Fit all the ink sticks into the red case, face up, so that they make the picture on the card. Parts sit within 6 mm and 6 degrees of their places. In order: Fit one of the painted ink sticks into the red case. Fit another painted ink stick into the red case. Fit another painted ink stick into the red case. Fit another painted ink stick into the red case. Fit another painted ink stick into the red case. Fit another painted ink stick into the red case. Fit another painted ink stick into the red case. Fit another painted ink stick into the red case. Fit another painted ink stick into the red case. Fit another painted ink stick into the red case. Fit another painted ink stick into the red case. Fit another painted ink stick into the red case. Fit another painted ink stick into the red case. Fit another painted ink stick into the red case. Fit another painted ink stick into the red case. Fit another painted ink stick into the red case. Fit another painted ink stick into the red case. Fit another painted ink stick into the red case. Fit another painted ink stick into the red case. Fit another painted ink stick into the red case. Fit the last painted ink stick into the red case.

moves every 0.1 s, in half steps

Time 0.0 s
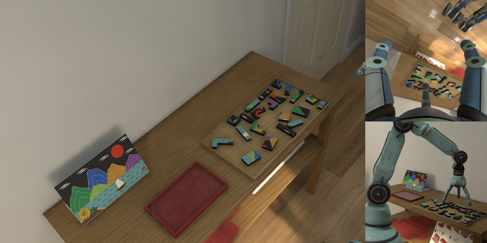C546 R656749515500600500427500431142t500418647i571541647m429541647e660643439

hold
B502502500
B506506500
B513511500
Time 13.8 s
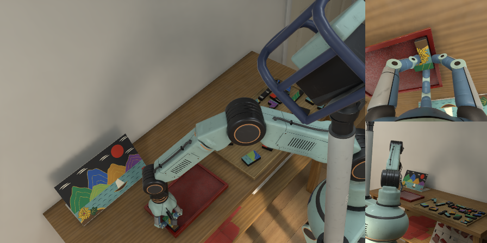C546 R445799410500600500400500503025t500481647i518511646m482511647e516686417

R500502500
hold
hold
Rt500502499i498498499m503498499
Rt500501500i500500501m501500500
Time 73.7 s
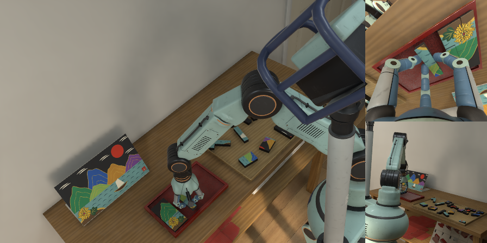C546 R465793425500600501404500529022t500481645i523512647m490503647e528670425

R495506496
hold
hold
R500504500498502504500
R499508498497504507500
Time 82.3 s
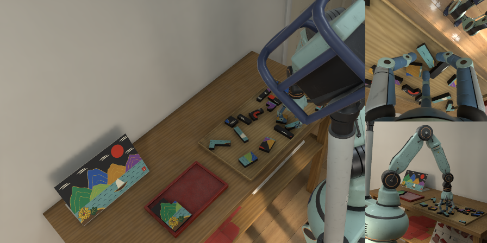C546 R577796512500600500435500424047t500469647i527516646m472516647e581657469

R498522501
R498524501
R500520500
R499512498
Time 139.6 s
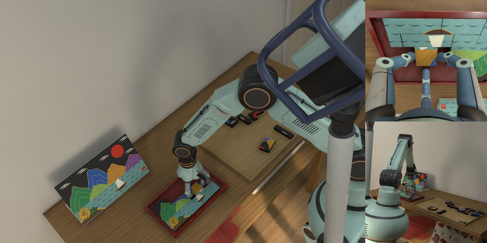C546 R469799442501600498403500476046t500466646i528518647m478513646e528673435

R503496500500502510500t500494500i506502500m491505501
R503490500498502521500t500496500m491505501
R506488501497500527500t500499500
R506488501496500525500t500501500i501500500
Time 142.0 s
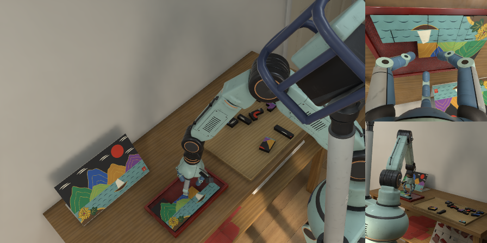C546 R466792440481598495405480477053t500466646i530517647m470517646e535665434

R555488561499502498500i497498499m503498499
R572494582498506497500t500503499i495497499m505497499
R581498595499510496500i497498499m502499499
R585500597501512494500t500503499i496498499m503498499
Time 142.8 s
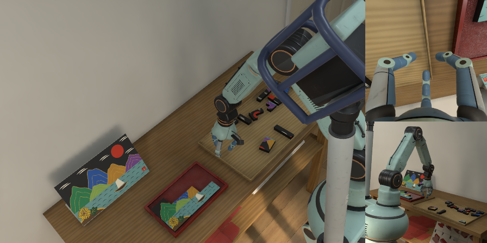C546 R503791481486599496401486492047t500468647i527516647m473516646e552659451

R589500599501516494500
R592502600501514494500
R592504597500514493500
R592502597501514492500
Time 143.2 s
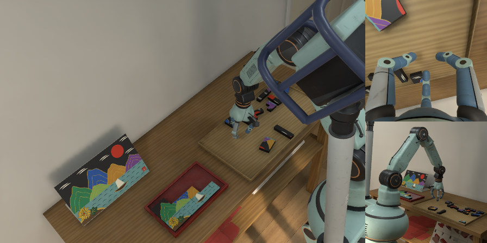C546 R523791502490599497401490504047t500468647i527516647m473516646e560659460

R588500597503514493500
R588500597501514494500
R587502600500516493500
R584500600501516492500
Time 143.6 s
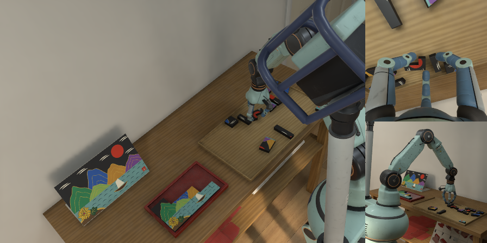C546 R542791524493600497401494515047t500468647i527516647m473516646e567663470

R586500599503514493500
R590500598503514493500
R591502595503514493500
R587504593503514493500
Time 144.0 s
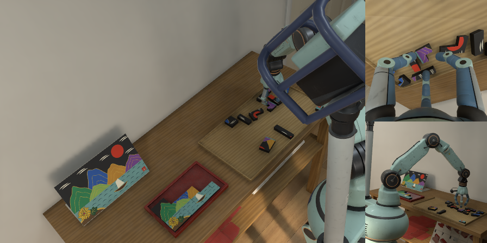C546 R561791545497600499403498525047t500468647i527516647m473516646e575670481

R586504591501512494500
R574504582502510496500
R561508567503506498500
R547514550
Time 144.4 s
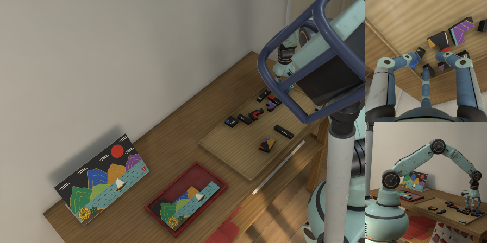C546 R577792562499600499405499531047t500468647i527516647m473516646e583679490

R532518536502502499500
R519518521
R509516509
hold
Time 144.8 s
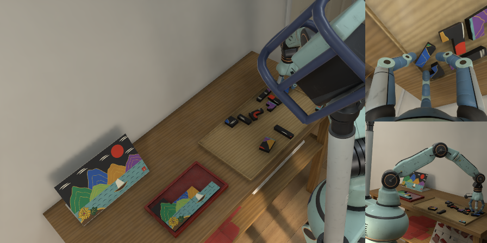C546 R580796566500600500405500531047t500468647i527516647m473516646e585684494

R500502500
hold
hold
R500510500
R500520500500502500500
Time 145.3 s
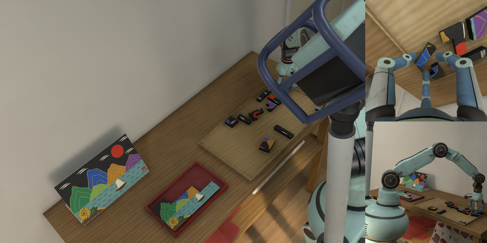C546 R580797566500600500405500532047t500468647i527516647m473516646e585685494

R498522501
R497516500
R499512498
hold
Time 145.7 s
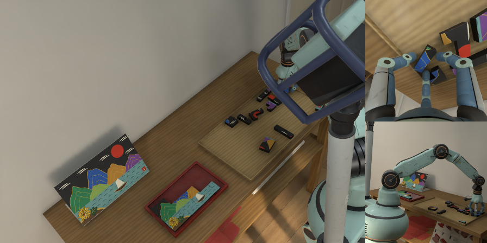C546 R580801566500600500405500532047t500468647i527516647m473516646e585687496

R500502500
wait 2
Rt500505500i495497500m504498500
hold
Rt500505500i495497500m504498500
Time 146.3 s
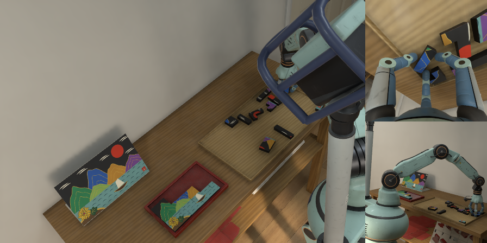C546 R580801566500600500405500532041t500472647i524514647m475514646e585687496

Rt500505500i495497500m504498500
Rt500505500i495497500m504498500
Rt500505500i495497500m504498500
Rt500501500i497498500m504498500
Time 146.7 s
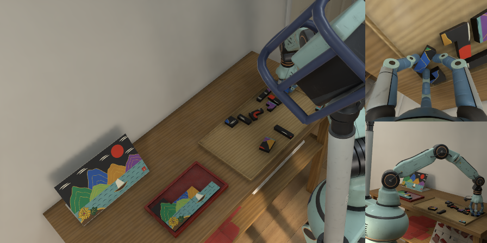C546 R580801566500600500405500532031t500477647i520512647m479512647e585687496

Ri500500499m504497500
Rm504497500
Rm505497500
Rm505497500
Rm505496499
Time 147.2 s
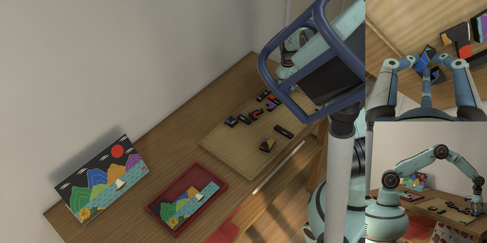C546 R580801566500600500405500532029t500476647i519512646m483511648e585687496

Rm506495499
Rt500503499i499499500m503497498
Rt500505498i497498499m503497498
hold
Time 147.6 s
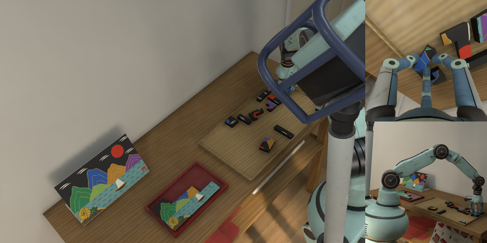C546 R580801566500600500405500532026t500476647i518511646m486510647e585687496

hold
Rt500504499i499499499m502496498
hold
hold
R498488501
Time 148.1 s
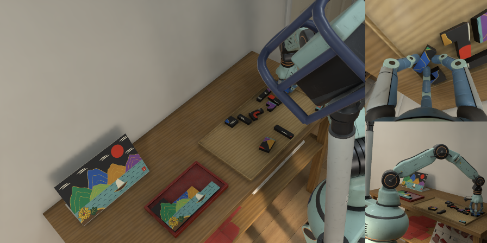C546 R580801566500600500405500532026t500476647i518511646m486510647e585687496

R497474500
R486456488
R469446473500502500500i500498500m502496499
R442456448500504500500
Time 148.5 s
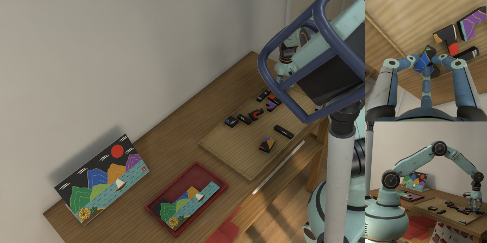C546 R577792563500600500406500533026t500476647i518511646m486510647e583680491

R421480426500506500500
R410494414499508498500
R409498412497510500500
R410500414498510501500
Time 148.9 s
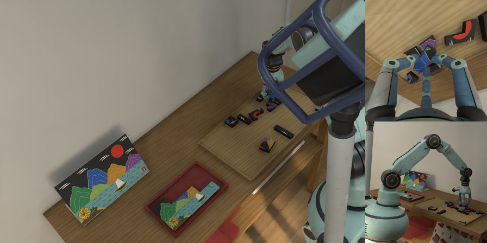C546 R558790545500600500408500538026t500476647i518511646m486510647e574670481

R412500415498510501500
R412500415498510501500
R410500417500510500500
R409498415500510500500
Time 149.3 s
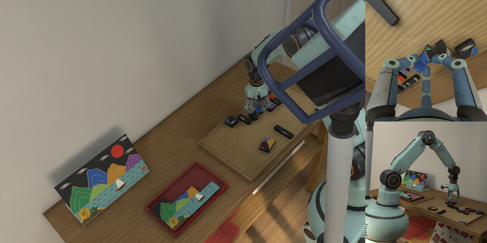C546 R539790526501600501411500545026t500476647i518511646m486510647e565665471

R405498413498510501500
R408500413498510501500
R409500415498510501500
R407500416498510501500
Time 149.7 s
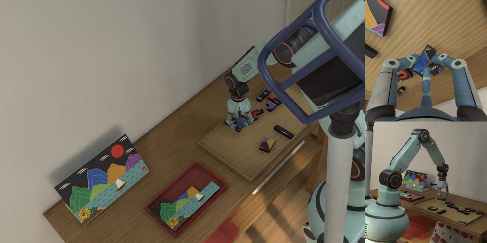C546 R519790507501600501415500552026t500476647i518511646m486510647e556663462

R403502414498510501500
R403502414498510501500
R408502413498510501500
R412502413500510503500
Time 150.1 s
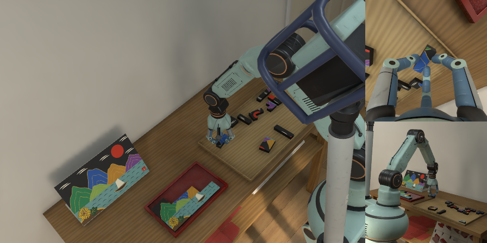C546 R498790488501600500419500559026t500476647i518511646m486510647e547664454

R413500414500510503500
R412500415498510501500
R413500417498510501500
R413500414498510501500
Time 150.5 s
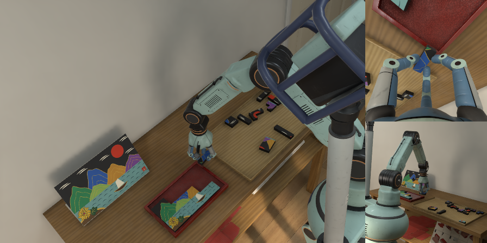C546 R479790469500600500424500565026t500476647i518511646m486510647e537668445

R412498413498510501500
R413500417498510501500
R416500422498508501500
R427504431501506502500
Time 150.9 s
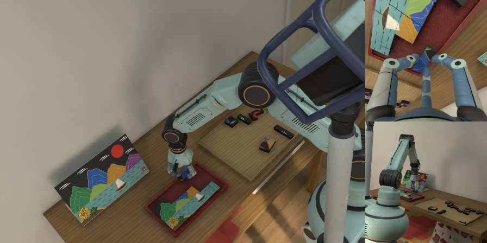C546 R462790453501600500428500570026t500476647i518511646m486510647e527675437

R440506442
R452512453498502501500
R463516468
R476518480
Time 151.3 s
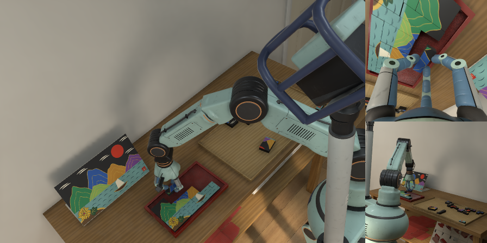C546 R449792440501600500430500572026t500476647i518511646m486510647e521682431

R489514491
hold
hold
hold
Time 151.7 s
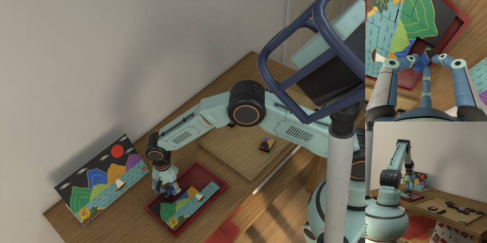C546 R448794439500600500430500572026t500476647i518511646m486510647e520684431

R500504500
R503508500497498500500
R501510502
R500512500
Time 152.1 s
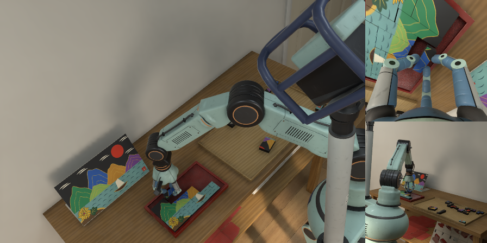C546 R448796439500600499430501571026t500476647i518511646m486510647e519684431

R500512500
R500512500
R500512500
R500510500
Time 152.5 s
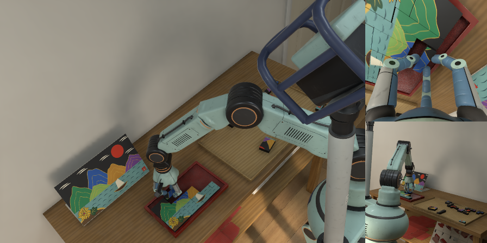C546 R448799439500600499430501571026t500476647i518511646m486510647e518686431

R498506497
R495502496
R497500495
hold
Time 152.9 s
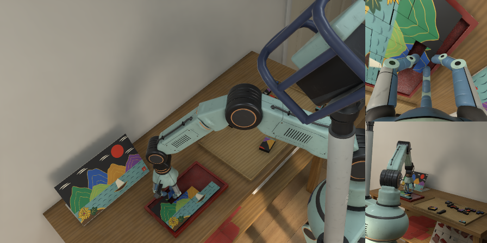C546 R447799438500600499430501571026t500476647i518511646m486510647e518687431

R499500498
hold
hold
R499500498
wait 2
Rt500502499i500499500m501498499
Rt500499500i501500500m501500500
Rt500498500i502501500m498501500
Rt500496500i504502500m496502500
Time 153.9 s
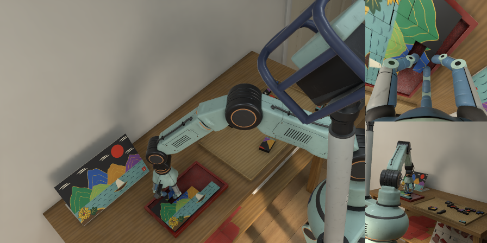C546 R447799438500600499430501571027t500475647i518511646m485510647e518687431

Rt500493499i507504500m489506499
Rt500495500m490505500
Rt500499500i504502501m493503500
hold
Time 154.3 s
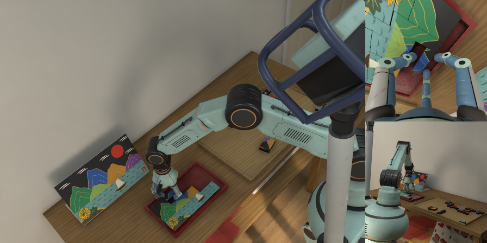C546 R447799438500600499430501571043t500469647i524515646m476515647e518687431

R497498500501500492500
R496494498505500479500
R494492499509500471500
R494490499513500469500
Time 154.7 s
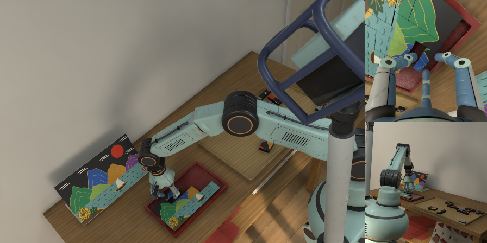C546 R447798438513599502430508571043t500471647i525515647m475515647e514693429

R502492503510500476500
R512496511504500488500
R521500520
R520502522
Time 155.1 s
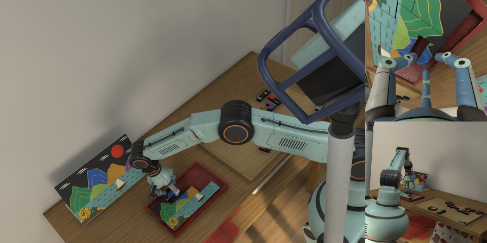C546 R448797439524597506431512572043t500471647i525515647m475515647e512699429

R519500513
R516500499
R514500488
R513500484
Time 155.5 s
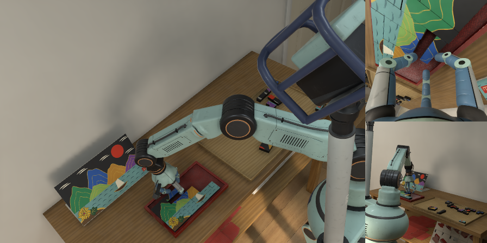C546 R452797441524597506431512572043t500471647i525515647m475515647e514695429

R514500485
R514500485
R511498488
R509500491
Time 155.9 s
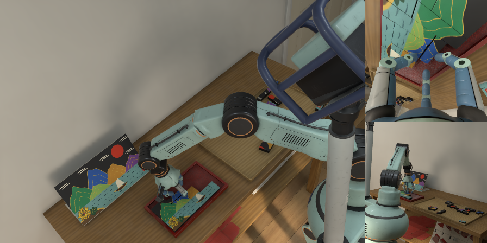C546 R456797438524597506431512572043t500471647i525515647m475515647e515691428

R503498498
R500496500
R497492502
R496488505
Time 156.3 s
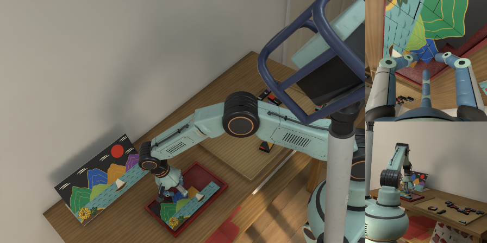C546 R456796437524597506431512572043t500471647i525515647m475515647e515691428

R498488504
hold
hold
hold
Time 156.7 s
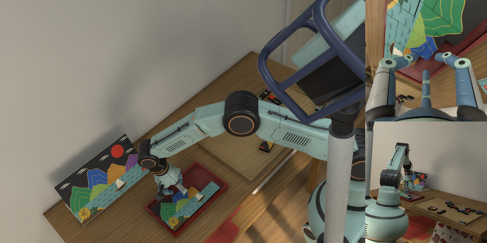C546 R455794438524597506431512572043t500471647i525515647m475515647e515690428

R502490503t500489500i510505500m490505500
R509482513t500478500i520511500m480511500
R530482535498498501500
R550490561498496501500
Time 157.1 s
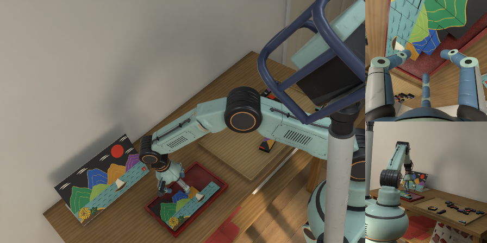C546 R458792441524597506431513571077t500453647i540523647m460523647e518686430

R566492583498490504500
R574494595495484506500
R580498600494482509500
R583502601494480509500
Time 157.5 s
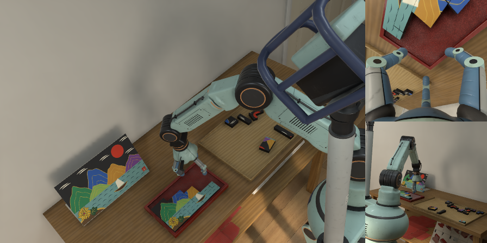C546 R474791461518598505423511563087t500449647i545526647m455526647e528675441

R583502598496480508500
R582502596496480508500
R581500595496480508500
R581500595496480508500
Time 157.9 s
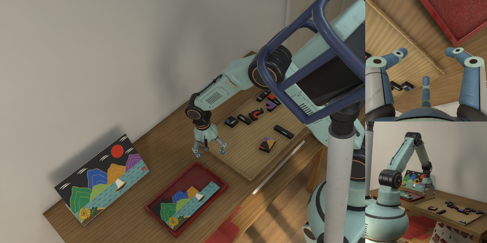C546 R492791483511599503414508550087t500449647i545526647m455526647e540668451

R581500595496480508500
R580500598496480508500
R579498596499482508500
R576498591499482508500
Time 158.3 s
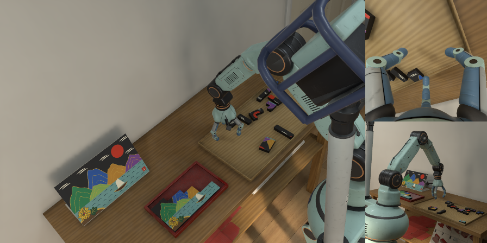C546 R509791504504600501407503537087t500449647i545526647m455526647e550666461

R568500580499486506500
R557504568500490503500
R541514552501494502500
R529522538
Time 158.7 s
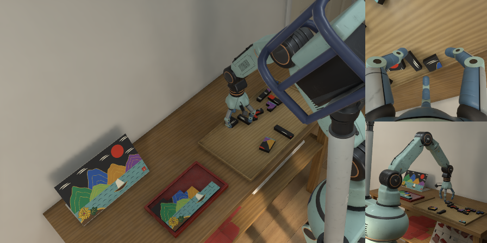C546 R520792518500600500404500529087t500449647i545526647m455526647e557668469

R518522522
R510516510500500500500
R503508505
hold
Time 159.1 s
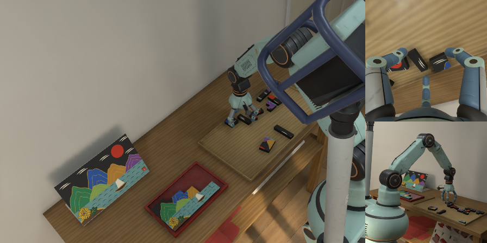C546 R524796523500600500404500528087t500449647i545526647m455526647e557671472

hold
R499510498
R499520498
R499524498
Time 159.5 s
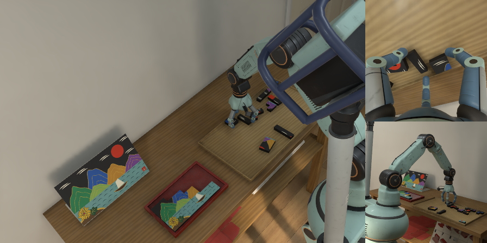C546 R524798522500600500404500528087t500449647i545526647m455526647e556672473

R499520498
R499512498
R500506500
hold
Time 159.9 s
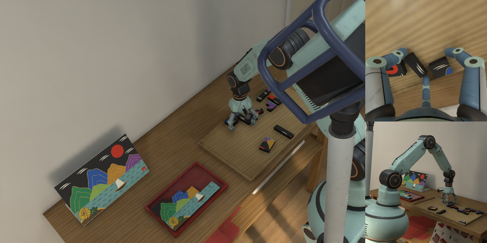C546 R524801522500600500404500528087t500449647i545526647m455526647e555673474

hold
hold
Rt500512500i490494500m510494500
R500500500500498500500
Ri490494500m510495500
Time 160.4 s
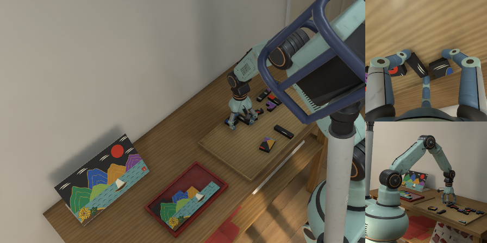C546 R524801522500600500404500528074t500456647i539522647m460523647e555673474

R500500500500500500500t500501499i498499499m503498499
Rm502496499
hold
Rt500506499i498499499m504494499
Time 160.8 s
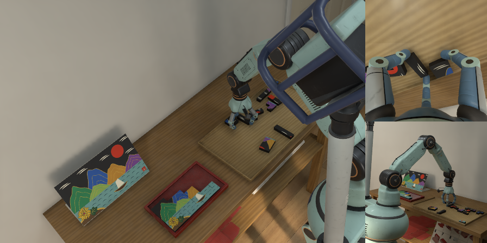C546 R524801522500600500404500528072t500455647i536521646m461523647e555673474

hold
R500498500
R500488500
R499474498
R487454485500498500500
